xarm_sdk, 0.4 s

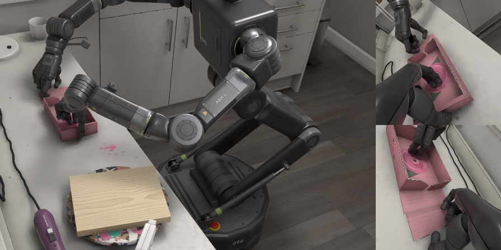R 593 -176 757, 3 3 -100, 65 76 4, 29, tips 14 16 107, 16 77 107, 6 43 74, -10 40 66, -21 39 60. L 568 43 778, 0 6 -100, -10 99 6, 58, tips 15 -8 124, 24 -81 125, 6 -80 125, -10 -41 62, -21 -40 56. Base. Camera 847 1211 1775, -39 -67 -63, -90 42 10
right.set_servo_cartesian([593.2, -175.5, 757.3, 177.5, 0.1, 139.2])
right.set_gripper_position(257)
right.move_thumb(14.2, 16.3, 106.7)
right.move_index(16.2, 77.2, 107.4)
right.move_middle(6.1, 43.4, 74.4)
right.move_ring(-9.8, 40.1, 65.7)
right.move_little(-21.0, 38.7, 59.6)
left.set_servo_cartesian([568.5, 43.5, 777.9, 176.7, 0.2, -174.5])
left.set_gripper_position(513)
left.move_thumb(14.9, -7.6, 124.5)
left.move_index(23.6, -80.6, 124.9)
left.move_middle(6.5, -80.4, 125.0)
left.move_ring(-9.9, -40.9, 61.5)
left.move_little(-21.2, -40.0, 55.7)
base.move(0.0, 0.0, 0.0)

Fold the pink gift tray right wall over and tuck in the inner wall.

right.set_servo_cartesian([592.3, -169.0, 765.5, 177.4, -0.1, 139.2])
right.set_gripper_position(250)
right.move_thumb(20.1, 17.1, 105.9)
right.move_index(15.9, 77.0, 107.4)
right.move_middle(5.8, 43.5, 74.7)
right.move_ring(-9.8, 40.1, 65.4)
right.move_little(-20.7, 38.6, 59.7)
left.set_servo_cartesian([567.6, 43.2, 772.9, 176.1, 0.2, -174.7])
left.set_gripper_position(386)
left.move_thumb(14.7, -13.1, 124.4)
left.move_index(23.7, -80.6, 125.1)
left.move_middle(6.5, -81.2, 124.9)
left.move_ring(-9.8, -40.9, 62.2)
left.move_little(-21.1, -40.0, 56.4)
base.move(0.0, 0.1, 0.0)
